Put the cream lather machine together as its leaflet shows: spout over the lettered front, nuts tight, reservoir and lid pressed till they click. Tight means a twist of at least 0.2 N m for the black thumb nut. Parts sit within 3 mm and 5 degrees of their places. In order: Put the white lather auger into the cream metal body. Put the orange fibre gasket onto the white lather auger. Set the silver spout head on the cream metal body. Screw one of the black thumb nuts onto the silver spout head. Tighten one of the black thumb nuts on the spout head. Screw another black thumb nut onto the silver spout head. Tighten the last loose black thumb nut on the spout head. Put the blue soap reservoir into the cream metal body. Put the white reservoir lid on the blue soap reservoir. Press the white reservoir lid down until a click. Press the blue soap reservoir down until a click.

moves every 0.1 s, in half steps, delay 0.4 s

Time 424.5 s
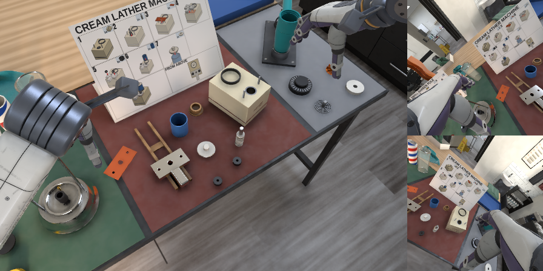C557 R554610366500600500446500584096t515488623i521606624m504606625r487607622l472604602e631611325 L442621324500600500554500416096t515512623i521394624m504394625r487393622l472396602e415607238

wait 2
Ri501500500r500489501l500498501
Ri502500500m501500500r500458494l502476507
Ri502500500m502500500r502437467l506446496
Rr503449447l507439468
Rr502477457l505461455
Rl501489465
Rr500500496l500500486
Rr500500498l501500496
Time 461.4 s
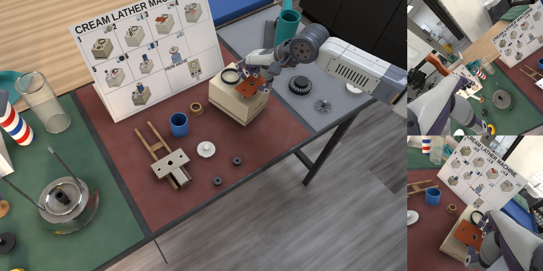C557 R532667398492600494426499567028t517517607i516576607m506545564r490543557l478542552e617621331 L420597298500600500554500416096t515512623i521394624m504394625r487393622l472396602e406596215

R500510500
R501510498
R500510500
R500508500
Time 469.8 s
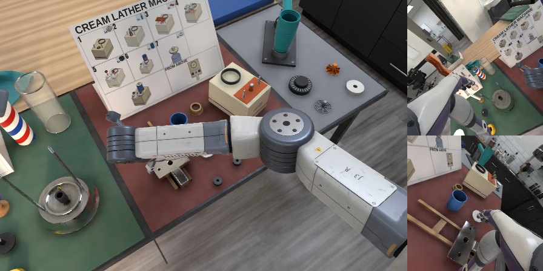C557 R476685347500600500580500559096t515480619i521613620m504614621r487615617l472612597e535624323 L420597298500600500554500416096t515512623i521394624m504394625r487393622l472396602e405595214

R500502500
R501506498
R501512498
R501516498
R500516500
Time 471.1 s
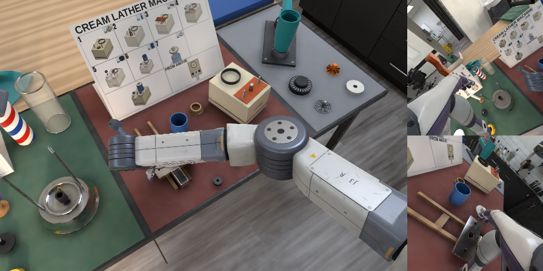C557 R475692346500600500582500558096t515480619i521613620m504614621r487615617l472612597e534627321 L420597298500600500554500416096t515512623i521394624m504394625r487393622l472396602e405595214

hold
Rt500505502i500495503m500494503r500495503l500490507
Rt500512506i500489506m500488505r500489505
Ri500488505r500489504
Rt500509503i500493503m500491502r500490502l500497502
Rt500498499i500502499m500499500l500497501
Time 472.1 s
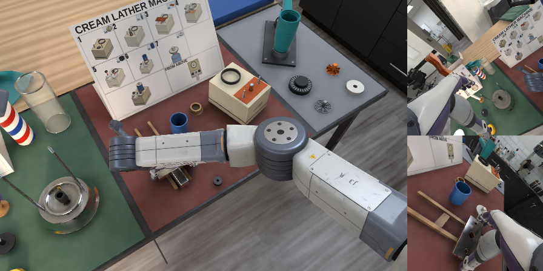C557 R475692346500600500582500558096t515489623i521604624m504604625r488604621l472602604e534628321 L420597298500600500554500416096t515512623i521394624m504394625r487393622l472396602e405595214

Rt502546501i499474504m500483499r500495500l500496502
Rt501543501
Rt501545501i500473505m500481500
Rt501544501i500474504m500482500
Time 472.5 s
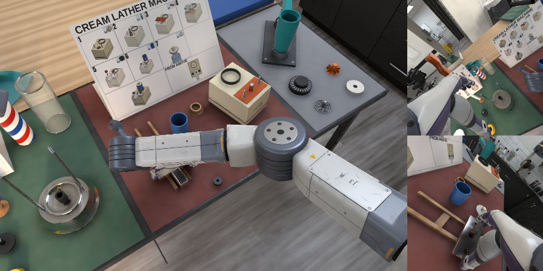C557 R475692346500600500582500558096t515492624i521604625m504603626r488600621l472600605e534628321 L420596298500600500554500416096t515512623i521394624m504394625r487393622l472396602e405595214

R502502501t501541502i500476504m500484500
R502500501t501545501i499474504m500483500
R500494500t501544501i499476504m500484500
R500488500t501542502
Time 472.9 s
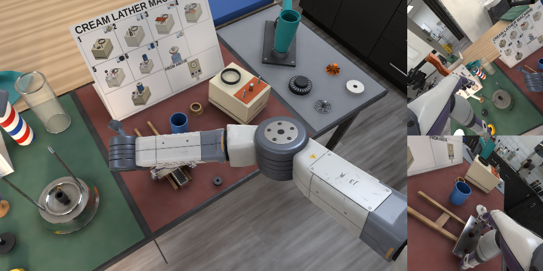C557 R475692346499600500582501558096t515492624i521604625m504603625r488596621l472596606e534628321 L420596298500600500554500416096t515512623i521394624m504394625r487393622l472396602e405595214

R500482500t501540502i500477504
R500478500
R500478500t500538502i500478504m501485500
R500482500
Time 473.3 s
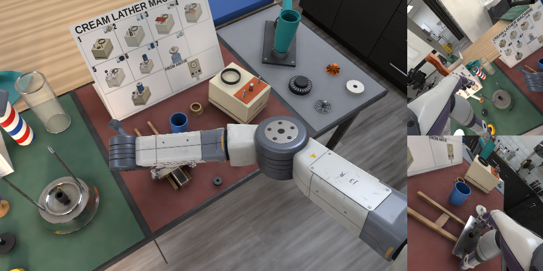C557 R475692346500600500582501558096t515492624i521604625m504602625r488596621l472596607e534627321 L420597298500600500554500416096t515512623i521394624m504394625r487393622l472396602e405595214

R500488500
R500490500t500537502i499479504
R500492500t501536503
R500494500
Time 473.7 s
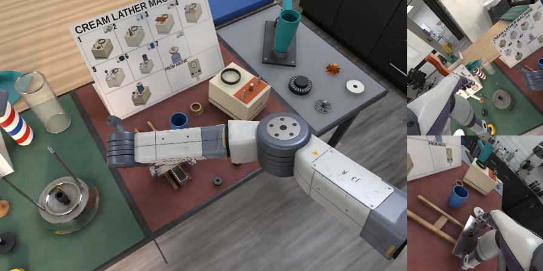C557 R475687346500600500582500558096t515492624i521604625m504602625r488596621l472596607e535626322 L420597298500600500554500416096t515512623i521394624m504394625r487393622l472396602e406595214

hold
hold
Rt501539502i499478504
R502498501
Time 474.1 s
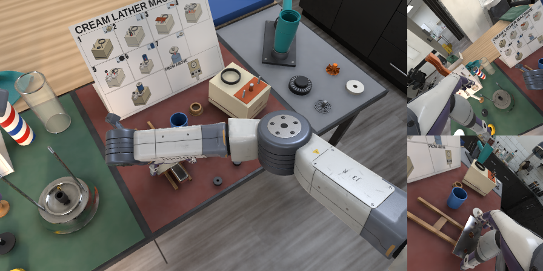C557 R475686346500600500582500558096t515492624i521604625m504602625r488596621l472596607e535625323 L420597298500600500554500416096t515512623i521394624m504394625r487393622l472396602e406595214

R507488503
R514476509500498500500e517480515
R522464515499496502500e526460525
R527454517499496502500e532446531
R530448521499494502500e536436531
R531448524499494502500e538436527
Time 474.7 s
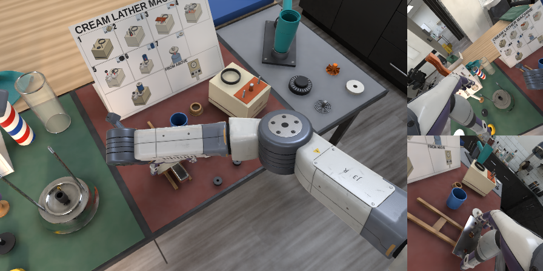C557 R476685346500600500582500558096t515492624i521604625m504603625r488596621l472596607e536624323 L420597298500600500554500416096t515512623i521394624m504394625r487393622l472396602e405595214

R535456528499496502500
R539464530500496500500t501537502e541454522
R541468535500494500500e541448517
R542470538500494500500
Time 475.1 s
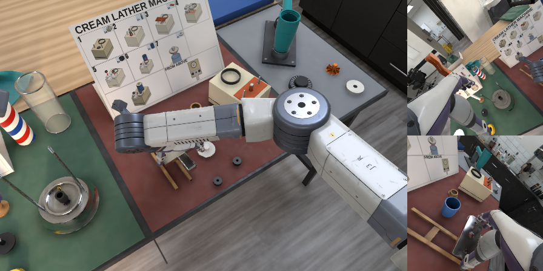C557 R480677349499600500580501560096t515492624i521604625m504603625r488596621l472596607e542614329 L420597298500600500554500416096t515512623i521394624m504394625r487393622l472396602e405595214

R543472536500494500500
R539472534500494500500
R539472534499494497500
R541472535501496498500t501536503i499479504m500485501
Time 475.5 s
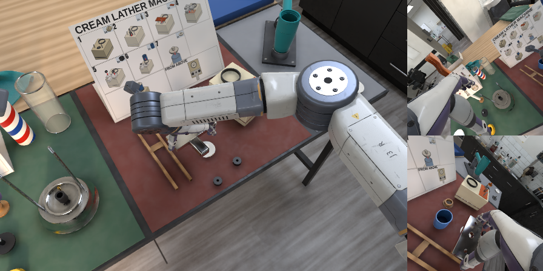C557 R489668356497600500577502564096t515492624i521604625m504603625r488596621l472596607e551603334 L420597298500600500554500416096t515512623i521394624m504394625r487393622l472396602e405595214

R542474533500496500500
R544476534500494500500e543480507
R545480537t501538502i500478504m500484500
R546486538500496500500t501541502i500476504m500483500
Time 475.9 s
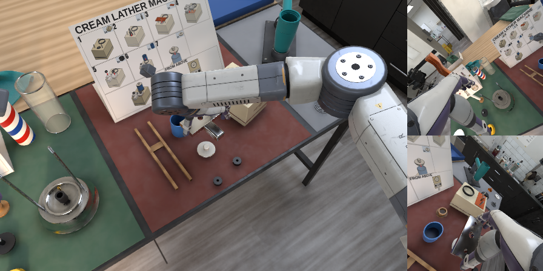C557 R498662364498600499574502567096t515492624i521604625m504603625r488596621l472596607e561599337 L420597298500600500554500416096t515512623i521394624m504394625r487393622l472396602e406595214

R549496537t502543501i499475504
R548498538500498500500
R547500540t501542501e537496502
R545500539500498500500
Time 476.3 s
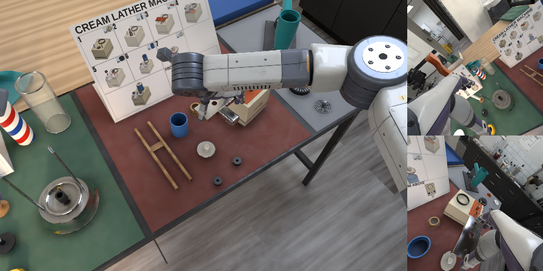C557 R506657371498600500572502570096t515492624i521604625m504603625r488596621l472596607e570595339 L420596298500600500554500416096t515512623i521394624m504394625r487393622l472396602e405595214

R546500542t501540502i500476504
R546498542500498500500
R545498541t501539502i500477504
R541500539502498501500
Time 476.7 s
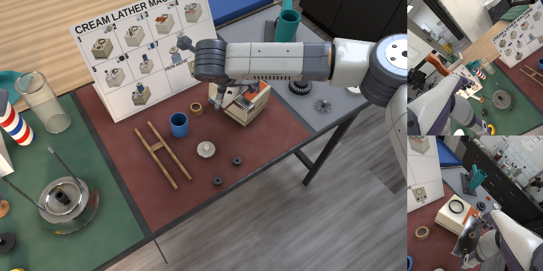C557 R517657381498600499570502571096t515492624i521604625m504603625r488596621l472596607e579595340 L420597298500600500554500416096t515512623i521394624m504394625r487393622l472396602e405595214

R534506532e521498499
R529512527
R518514518t500538502i499478504m500484500
R509516509
